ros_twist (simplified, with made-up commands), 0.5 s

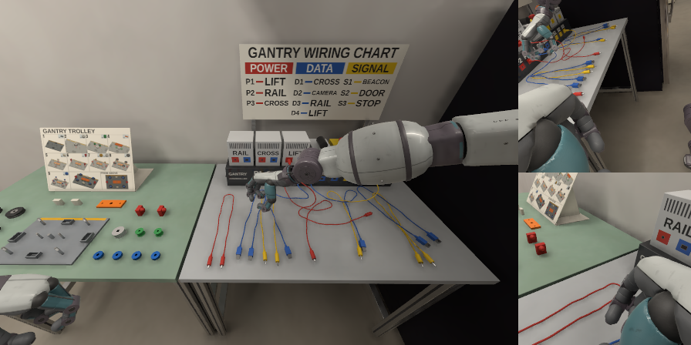R 660 14 114, -26 34 -90, 81 59 -1, 14, tips 24 34 133, 26 82 135, 9 54 93. L 296 414 143, -22 -13 -97, -50 86 0, 11, tips 24 -36 133, 26 -81 135, 8 -54 93. Base. Head 0 37. Camera 203 1 607, 80 0 -60, 0 -100 0

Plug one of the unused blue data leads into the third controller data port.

right_twist: {linear: {x: -0.074, y: 0.065, z: -0.069}, angular: {x: 0.03, y: 0.04, z: 0.96}}
right_gripper: {position: 0.014}
right_thumb: {thumb_x: 0.000, thumb_y: 0.000, thumb_z: 0.000}
right_index: {index_x: 0.000, index_y: 0.000, index_z: 0.000}
right_middle: {middle_x: 0.000, middle_y: 0.000, middle_z: 0.000}
left_twist: {linear: {x: 0.000, y: 0.000, z: 0.000}, angular: {x: 0.00, y: 0.00, z: 0.00}}
left_gripper: {position: 0.011}
left_thumb: {thumb_x: 0.000, thumb_y: 0.000, thumb_z: 0.000}
left_index: {index_x: 0.000, index_y: 0.000, index_z: 0.000}
left_middle: {middle_x: 0.000, middle_y: 0.000, middle_z: 0.000}
cmd_vel: {linear: {x: 0.000, y: 0.000}, angular: {z: 0.000}}
head: {pan: 0.00, tilt: 0.00}
